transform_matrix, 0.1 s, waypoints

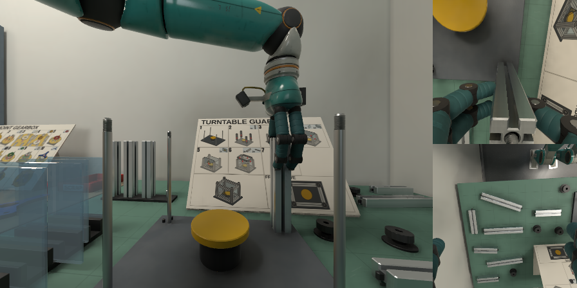R 305 -433 429, 0 0 -100, 0 100 0, 126, tips 0 -75 146, 12 74 147, -12 74 147. L 473 -86 143, 3 -1 -100, 100 1 3, 16, tips 0 16 144, 12 -17 146, -12 -17 146. Base. Head 6 0. Camera 191 9 174, 100 10 0, 10 -100 0
right matrix: -1.000 0.000 0.000 0.305 0.000 1.000 0.001 -0.433 0.000 0.001 -1.000 0.429; gripper: 0.126; thumb: 0.000 -0.075 0.146; index: 0.012 0.074 0.147; middle: -0.012 0.074 0.147
left matrix: -0.008 1.000 0.029 0.473 1.000 0.008 -0.012 -0.086 -0.012 0.029 -1.000 0.143; gripper: 0.016; thumb: 0.000 0.016 0.144; index: 0.012 -0.017 0.146; middle: -0.012 -0.017 0.146
base: 0.000 0.000 0.000
head: 0.097 0.002

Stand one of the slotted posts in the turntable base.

right matrix: -1.000 0.000 0.001 0.305 0.000 1.000 0.000 -0.433 -0.001 0.000 -1.000 0.429
left matrix: -0.003 1.000 0.028 0.473 1.000 0.003 -0.008 -0.086 -0.008 0.028 -1.000 0.143; gripper: 0.012; thumb: 0.000 0.017 0.144; index: 0.012 -0.018 0.146; middle: -0.012 -0.018 0.146
base: 0.000 0.000 -0.001
head: 0.085 0.005
